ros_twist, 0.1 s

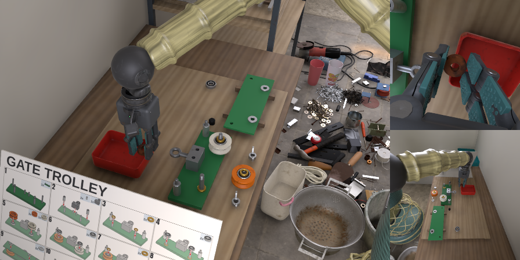R 743 148 98, -2 0 -100, 99 15 -2, 29. Camera 287 699 875, 35 -61 -72, -86 -50 1

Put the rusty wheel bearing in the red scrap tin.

twist: {linear: {x: 0.194, y: 0.002, z: -0.042}, angular: {x: -0.06, y: -0.01, z: -0.20}}
gripper: {position: 0.009}
